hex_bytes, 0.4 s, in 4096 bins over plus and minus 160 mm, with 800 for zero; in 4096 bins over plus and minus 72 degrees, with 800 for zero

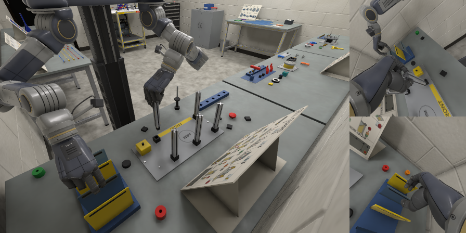R -217 410 238, 0 100 1, 64 1 -77, 34, tips 15 22 124, 23 71 126, 6 71 125, -10 40 66, -21 40 59. L -76 357 530, -1 100 0, 76 1 65, 4, tips 15 -33 123, 16 -60 125, 7 -45 63, -10 -42 56, -22 -42 51. Base. Camera 568, 0 63 78, 100 0 0

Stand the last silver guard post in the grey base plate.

800800800800800800A4C8008008008008008008008008008008008008008008007CC76C8D9801801805FFF800800800800800800800800800800800800800800800800800800
